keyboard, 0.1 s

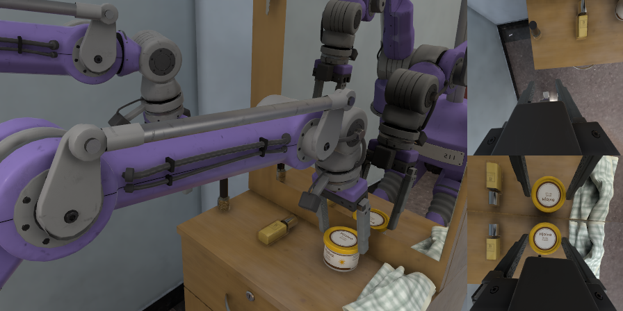R 196 485 634, 20 96 18, 67 0 -74, 71. L -100 416 701, 9 99 9, 68 0 -73, 43. Camera 546, 0 46 89, 100 -1 0

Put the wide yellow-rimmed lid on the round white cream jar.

R> f1 z9
